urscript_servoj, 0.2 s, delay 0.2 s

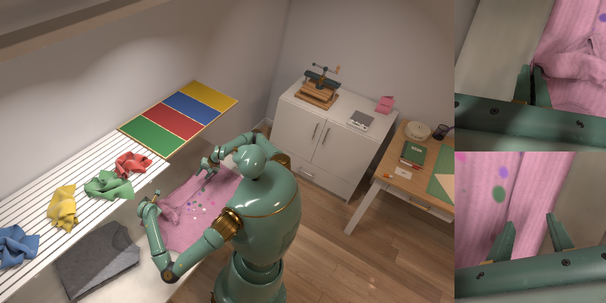R joints 88 38 -79 124 90 -93 -15, 491 -64 869, 33 31 -89, 71 53 45, 47. L joints 35 50 -3 118 108 -100 -26, 530 280 913, 46 -52 -72, -88 -16 -44, 3. Torso joints 210. Base. Camera -282 897 2302, 38 -60 -70, -80 -60 8
servoj([1.5365, 0.6579, -1.3721, 2.1616, 1.5670, -1.6187, -0.2604]) # right
rq_move(147) # right
servoj([0.6165, 0.8790, -0.0465, 2.0639, 1.8845, -1.7411, -0.4508]) # left
rq_move(247) # left
set_torso([0.210])
set_base([0.000, 0.000, 0.0000])

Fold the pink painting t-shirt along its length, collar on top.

servoj([1.5335, 0.5194, -1.3792, 2.0957, 1.5842, -1.5925, 0.0336]) # right
rq_move(242) # left
set_base([0.000, 0.000, 0.0003])
